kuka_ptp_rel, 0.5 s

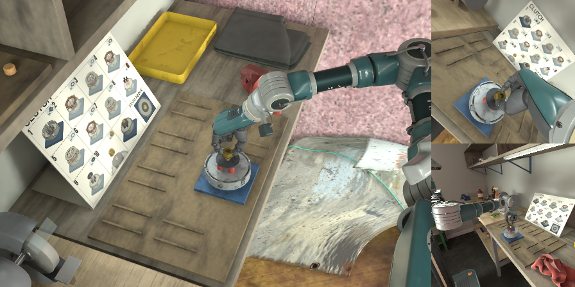R joints 114 80 -121 111 -101 46 -159, 519 -319 129, 0 0 -100, 97 26 0, 9, tips 15 30 124, 16 64 125, 7 45 63, -10 43 56, -22 41 51. Torso joints 711. Base. Camera 246 503 1084, 24 -64 -73, -94 -35 0

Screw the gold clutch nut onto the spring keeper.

PTP_REL {A1 -1.39, A2 -0.19, A3 -0.44, A4 -0.13, A5 -1.52, A6 -1.42, A7 1.33}
GRIP(0.0)
